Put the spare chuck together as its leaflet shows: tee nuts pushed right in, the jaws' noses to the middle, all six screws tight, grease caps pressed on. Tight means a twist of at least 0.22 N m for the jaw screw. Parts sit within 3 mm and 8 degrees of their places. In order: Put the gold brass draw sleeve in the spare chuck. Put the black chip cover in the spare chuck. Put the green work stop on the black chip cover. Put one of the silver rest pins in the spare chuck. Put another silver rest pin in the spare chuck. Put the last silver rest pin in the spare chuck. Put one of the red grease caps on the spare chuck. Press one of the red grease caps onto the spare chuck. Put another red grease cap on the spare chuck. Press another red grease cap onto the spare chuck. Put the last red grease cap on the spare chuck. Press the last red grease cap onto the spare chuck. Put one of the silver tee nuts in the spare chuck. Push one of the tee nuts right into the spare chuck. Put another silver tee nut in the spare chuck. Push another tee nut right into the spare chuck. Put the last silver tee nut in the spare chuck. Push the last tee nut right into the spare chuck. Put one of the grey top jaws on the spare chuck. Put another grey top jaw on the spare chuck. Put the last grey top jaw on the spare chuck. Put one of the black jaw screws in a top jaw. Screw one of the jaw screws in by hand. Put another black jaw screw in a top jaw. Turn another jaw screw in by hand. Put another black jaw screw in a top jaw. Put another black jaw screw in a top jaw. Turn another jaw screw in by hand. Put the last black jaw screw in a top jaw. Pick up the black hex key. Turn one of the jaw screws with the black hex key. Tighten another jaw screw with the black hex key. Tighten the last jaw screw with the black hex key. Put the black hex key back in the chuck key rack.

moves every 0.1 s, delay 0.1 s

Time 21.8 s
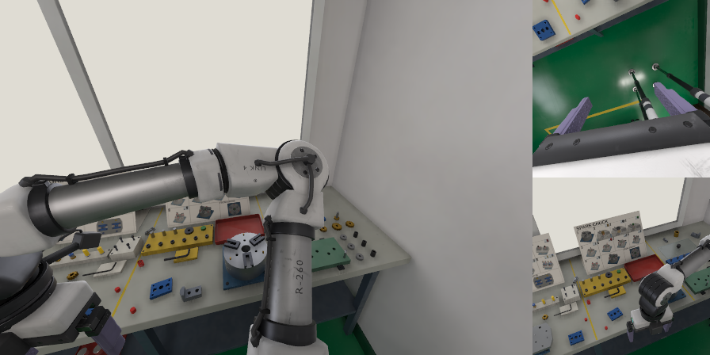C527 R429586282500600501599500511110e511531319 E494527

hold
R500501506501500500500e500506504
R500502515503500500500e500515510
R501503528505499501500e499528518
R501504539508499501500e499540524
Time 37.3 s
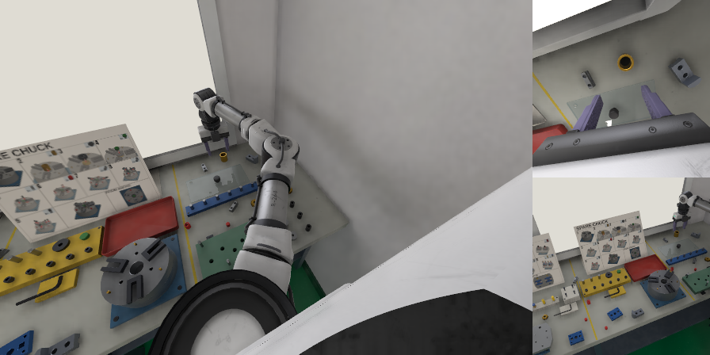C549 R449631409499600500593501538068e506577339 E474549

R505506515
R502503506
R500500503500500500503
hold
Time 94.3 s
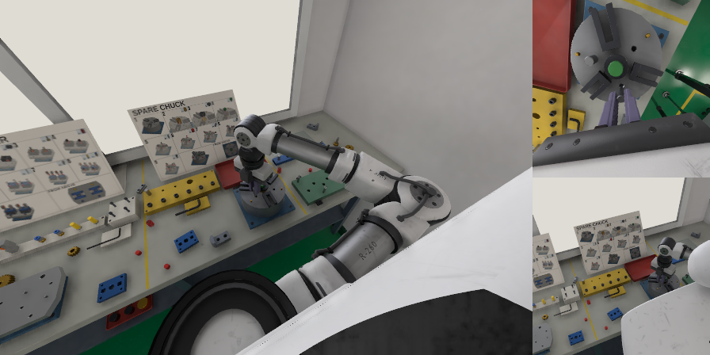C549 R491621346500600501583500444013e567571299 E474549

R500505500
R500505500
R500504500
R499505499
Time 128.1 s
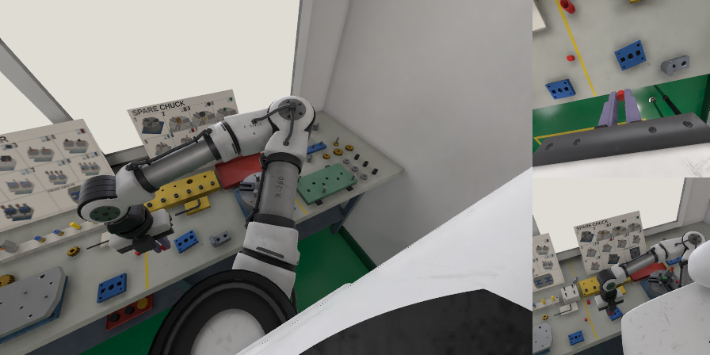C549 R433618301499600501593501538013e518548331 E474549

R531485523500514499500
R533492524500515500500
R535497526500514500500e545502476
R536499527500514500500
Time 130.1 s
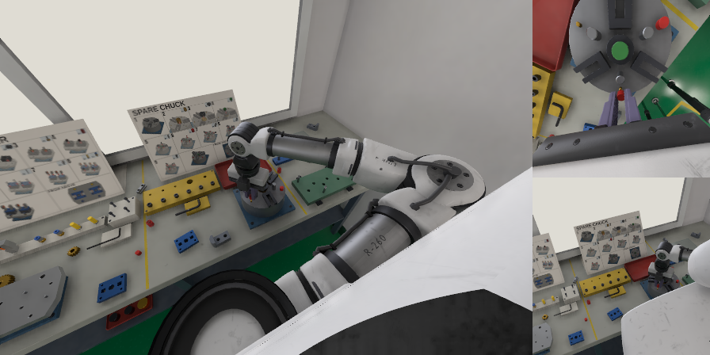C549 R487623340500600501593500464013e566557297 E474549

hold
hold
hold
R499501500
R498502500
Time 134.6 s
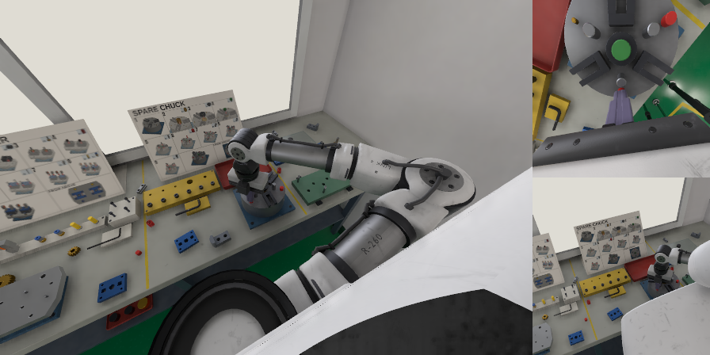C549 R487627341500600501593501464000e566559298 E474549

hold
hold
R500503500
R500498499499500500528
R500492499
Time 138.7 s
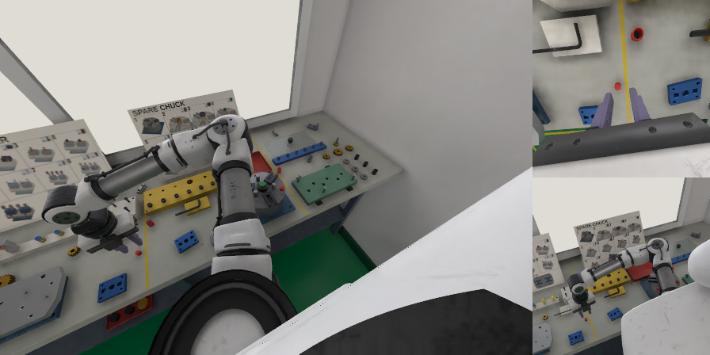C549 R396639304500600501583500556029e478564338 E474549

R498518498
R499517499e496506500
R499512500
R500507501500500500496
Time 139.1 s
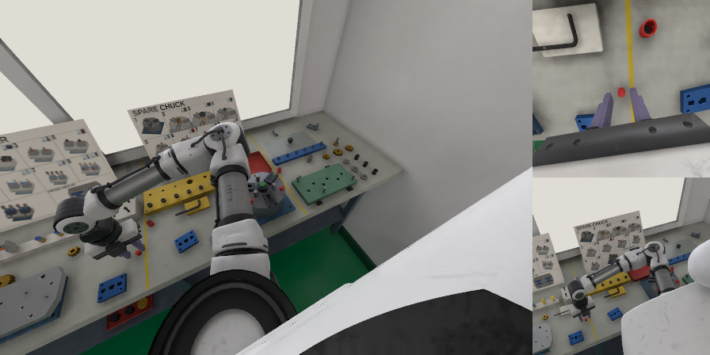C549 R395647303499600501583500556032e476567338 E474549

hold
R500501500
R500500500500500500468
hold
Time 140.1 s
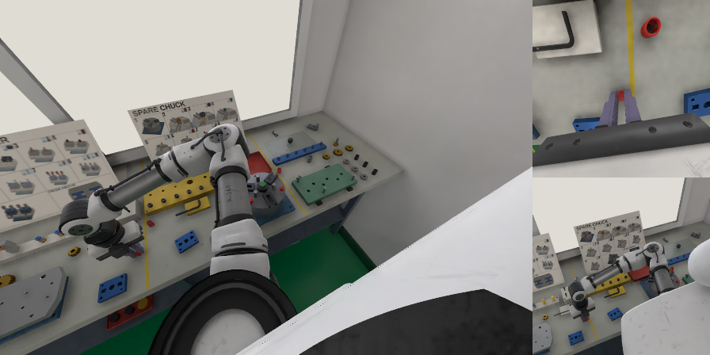C549 R395648304499600501583500556013e476568338 E474549

R501475500
R503469501
R506465504e511480498
R510464508500501500500
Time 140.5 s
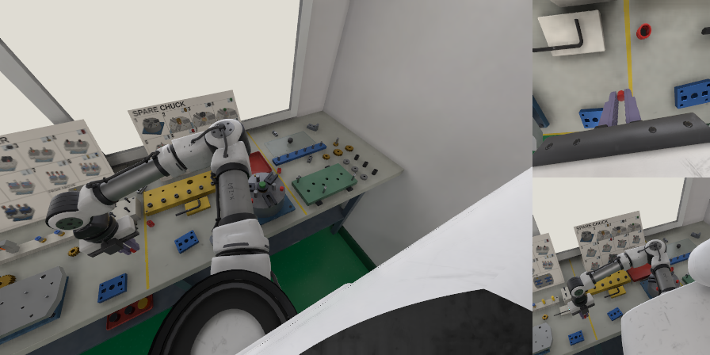C549 R397635304499600501583500556013e480561338 E474549

R516465512
R521465516500502499500
R525469519500502499500e532483498
R527473520500502500500
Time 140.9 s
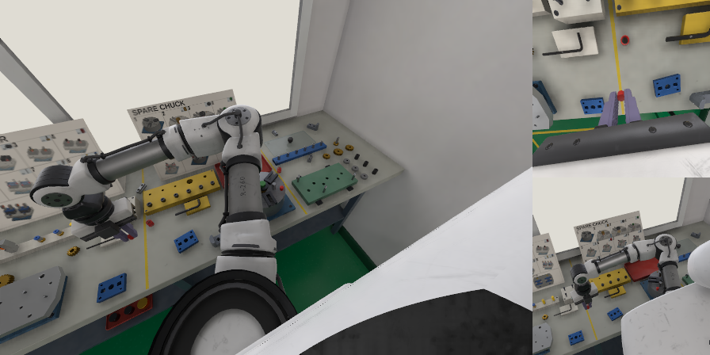C549 R403621310499600501584500554013e491553337 E474549

R530481522500502500500
R532488524
R535494526500502499500e541498494
R537498527
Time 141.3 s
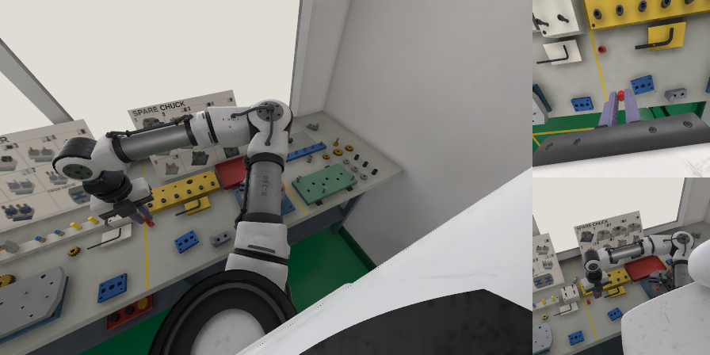C549 R416614319499600501585500552013e508552335 E474549

R538500527500501500500
R538500528500501500500e541504488
R538499528500502500500
R538499527
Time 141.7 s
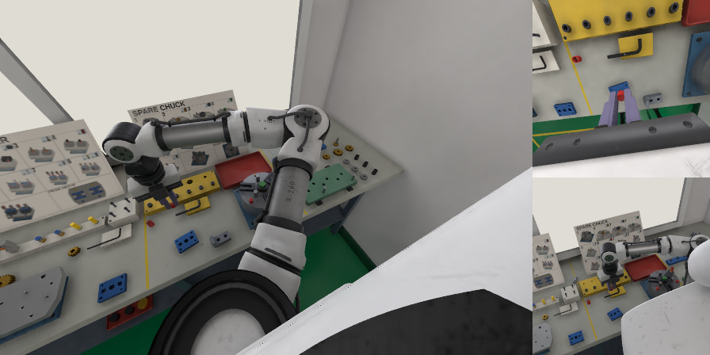C549 R434614332499600501587501550013e525554330 E474549

R538500527500501499500e534503485
R538500527500502499500
R538499527
R539499527500501500500e529505483
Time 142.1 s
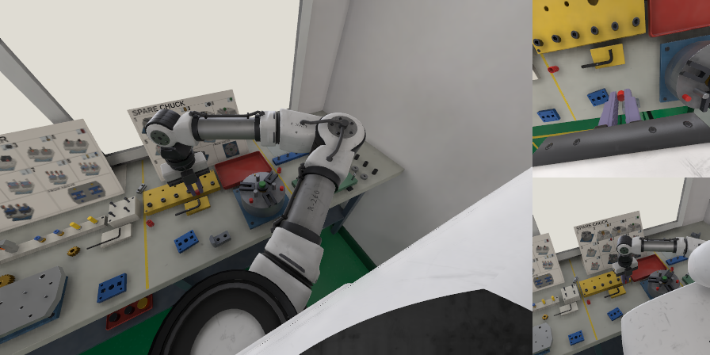C549 R449613342499600501588500548013e539556323 E474549

R539500527500501500500
R538500527500502500500
R537500527e519503485
R537500528500502499500
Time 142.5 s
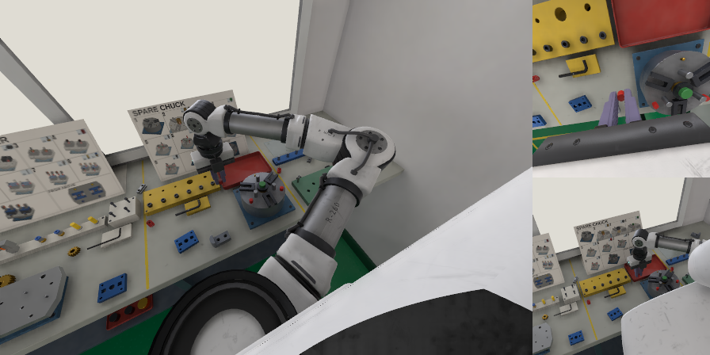C549 R465614353499600500589501546013e550558316 E474549

R538500527
R537501527e514503488
R534502524501501500500
R529504521501502500500
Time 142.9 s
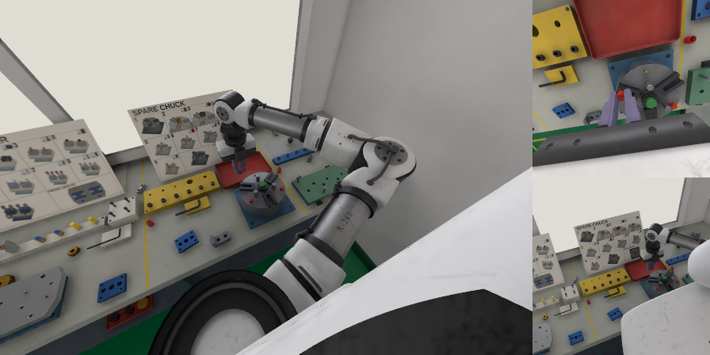C549 R481614364499600500589501545013e555560311 E474549

R521510515
R513515510
R506520505
R502521502e501507501
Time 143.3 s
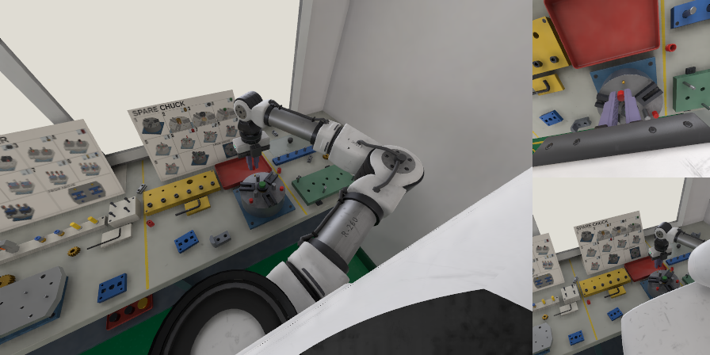C549 R489619370499600501590500544013e557564310 E474549

R500516500
R499510500
R500505500
hold
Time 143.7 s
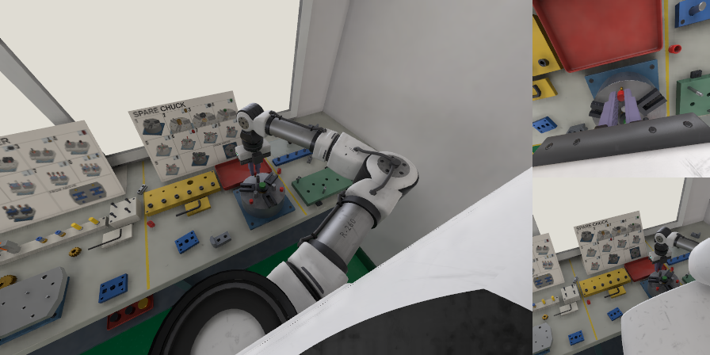C549 R489626370499600501590500544013e557567311 E474549

hold
hold
R500500501
R499501502
R499503502
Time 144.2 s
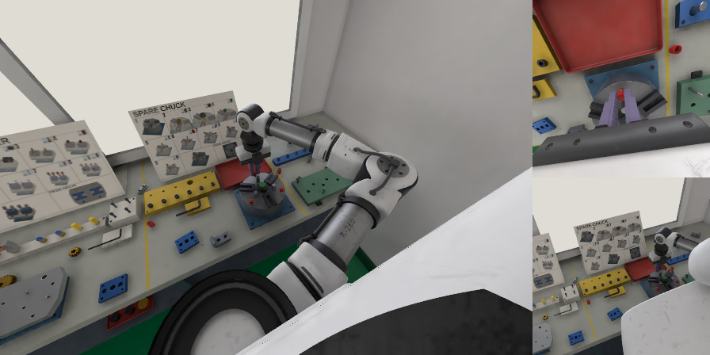C549 R489626371499600501590500544013e557567311 E474549

R500504501
R500504500
R500504500
R500504500
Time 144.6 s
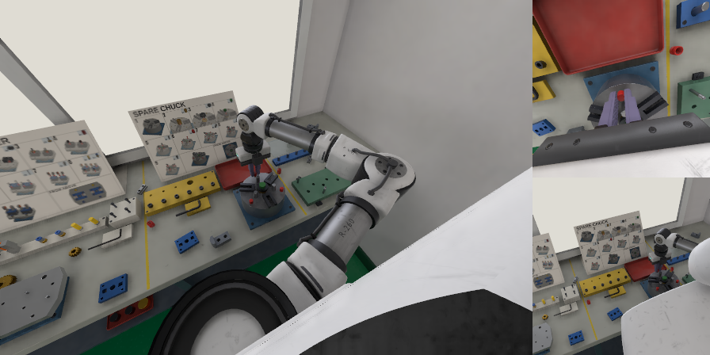C549 R489628371499600501590500544013e557568311 E474549

R499504500
R499504500
R500504500
hold
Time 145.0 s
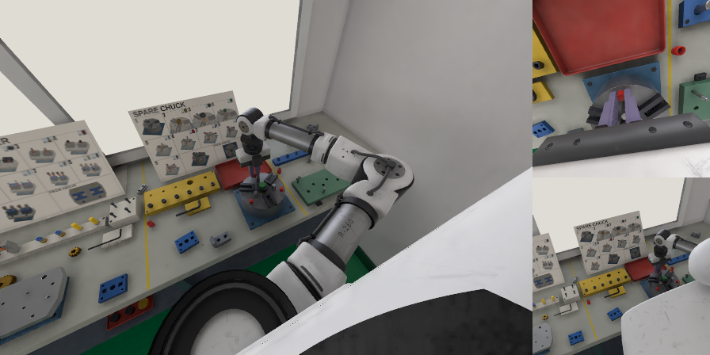C549 R489629371499600501590500544013e557569311 E474549

hold
hold
R500500500500500500514
R500500500500500500509
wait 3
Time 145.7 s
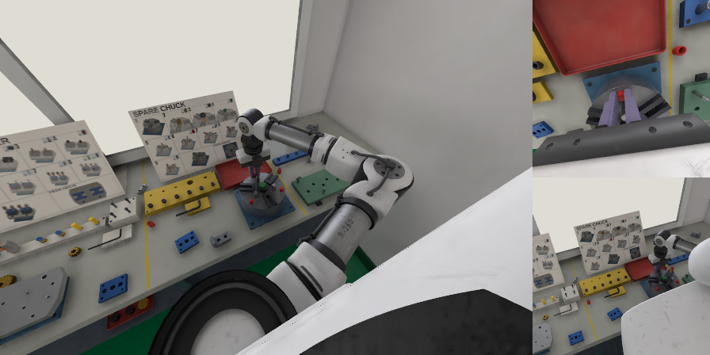C549 R489629371499600501590500544022e557569311 E474549

hold
R500498500
R500495500
R500491500
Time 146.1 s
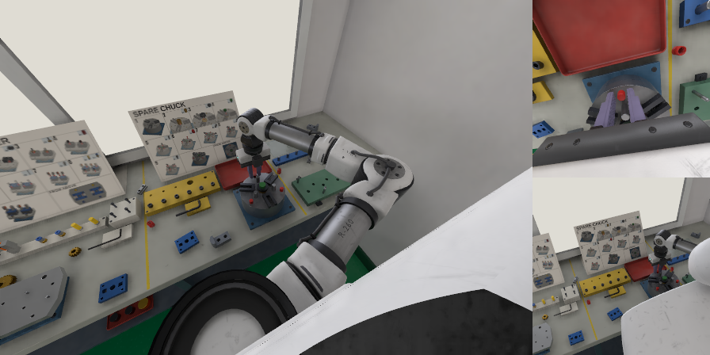C549 R489629371499600501590500544022e557569311 E474549

R500489500
R500491500
R500496500
hold
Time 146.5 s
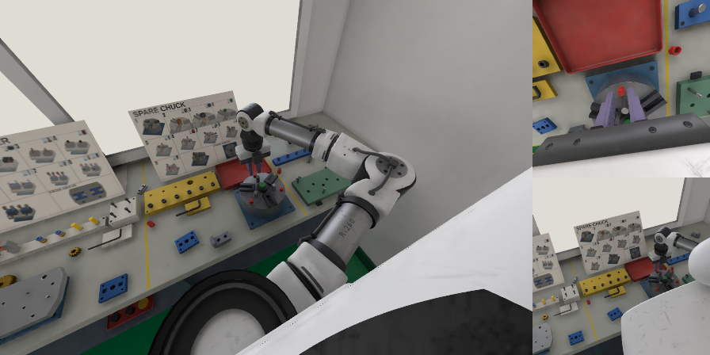C549 R489625371499600501590500544022e557567311 E474549

hold
R500500500500500500479
hold
hold
hold
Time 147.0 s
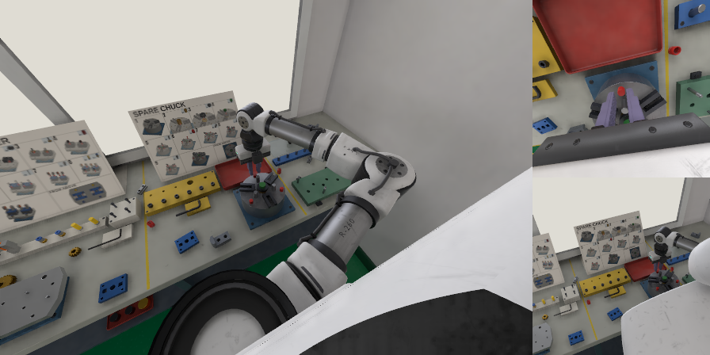C549 R489625371499600501590500544005e557567311 E474549

hold
hold
R500501500
R500503500
R500506500
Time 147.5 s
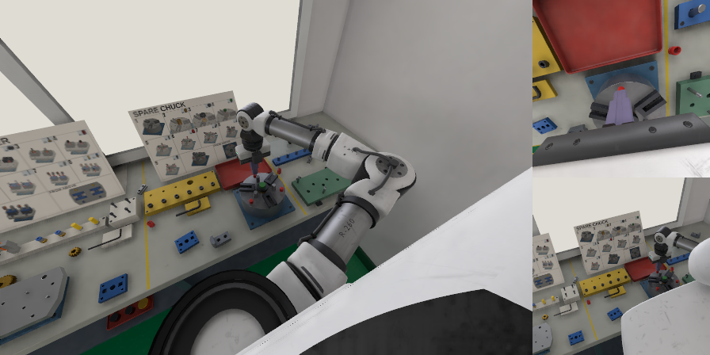C549 R489625371499600501590500544000e557567311 E474549

R500507500
R500506500
R500505500
R500505500
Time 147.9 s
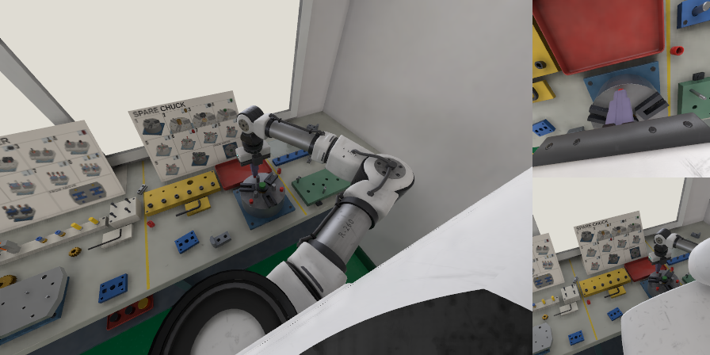C549 R489628371499600501590500544000e557569311 E474549

R500507500e500499500
R500508500
hold
hold
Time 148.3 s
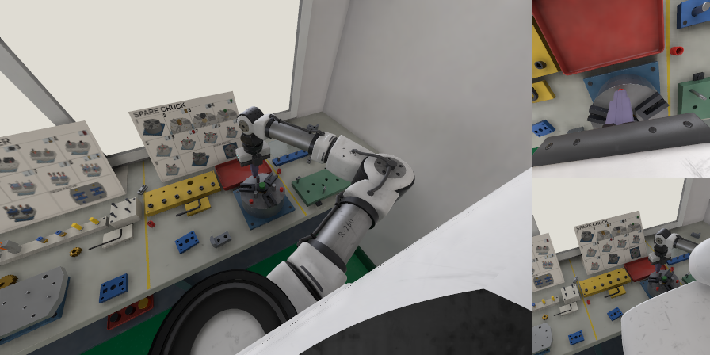C549 R489628371499600501590500544000e557568311 E474549

R500503500
R500498500499500500528
R500492500
R500486500
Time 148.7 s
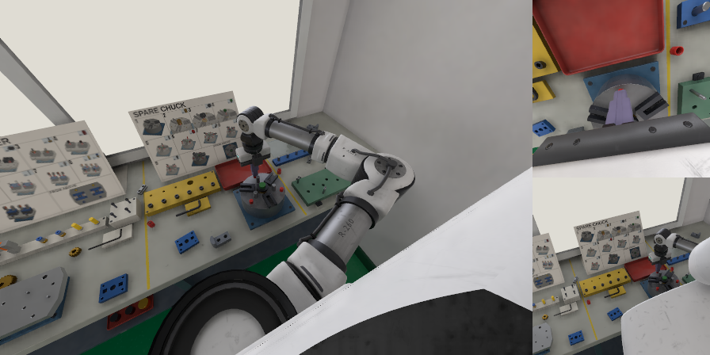C549 R489627371499600500590500544000e557567311 E474549

R500484500
R500488500
R499493500
hold
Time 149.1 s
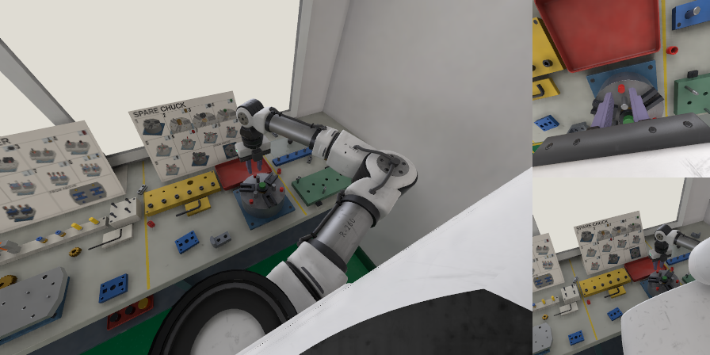C549 R489622371499600500590500544028e557565311 E474549

hold
hold
R497494499500501500500
R491488497500502500505
R481484496500503500500e490488507
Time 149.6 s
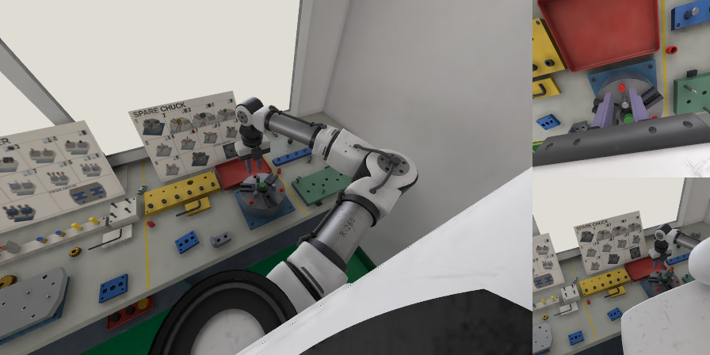C549 R488620371499600500590501543028e556564311 E474549

R472484496500504500500
R464489496500506500500
R459496495500507500497
R456501495500507500500e473495521
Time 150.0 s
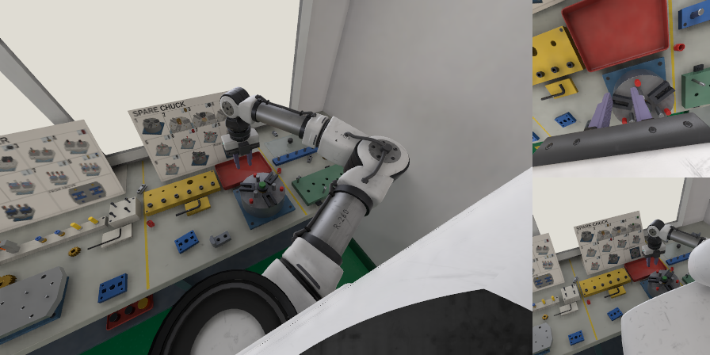C549 R475614369499600501593500536033e548560318 E474549

R455502496500507500500
R454502497500507500500
R453503497500508500500e466498520
R452503496500508500500
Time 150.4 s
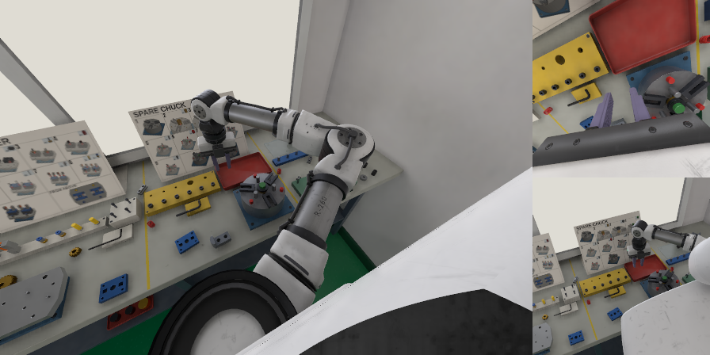C549 R456615368500600500596500527030e534559327 E474549

R452503496500507500500
R452503496500507501500e462499515
R453502497501507501500
R453501497501507500500
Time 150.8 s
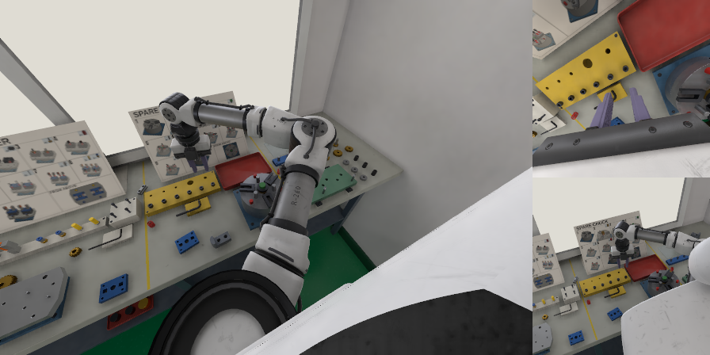C549 R436616366500600500599500516030e518558334 E474549

R453502497500507500500
R453503497500507501500e458500508
R453503497500507501500
R454502496501507500500
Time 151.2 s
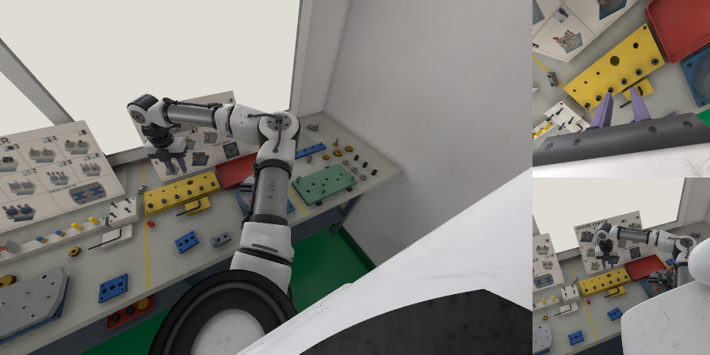C549 R414617365500600500600500504030e500559338 E474549

R454503496501507500500
R453503496500507500500e455502499
R453503496500508501500
R453503497501508501500
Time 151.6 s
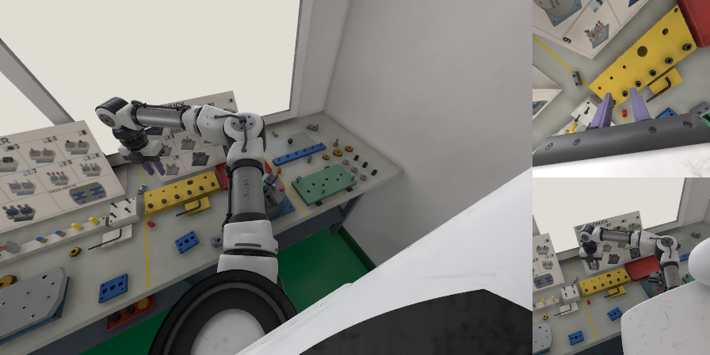C549 R396619363501600500600499495030e481561338 E474549

R455506498501507500500
R461511499500505500500e459507491
R468517500500504501500
R475522503
